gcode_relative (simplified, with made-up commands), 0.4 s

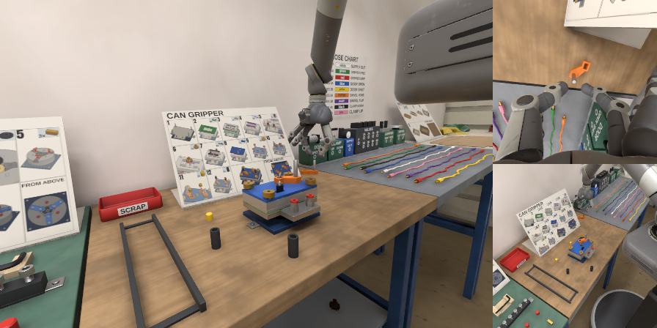R 710 -56 91, 4 3 -100, 90 44 5, 23, tips 0 -25 176, 30 124 157, 0 22 178, -30 124 157. Base. Camera -57 367 241, 96 -19 -22, -21 -98 -6

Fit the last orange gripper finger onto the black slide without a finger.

G91 G1 X0.6 Y-0.1 Z-12.8 A0.0 B0.0 C0.0 S24.0
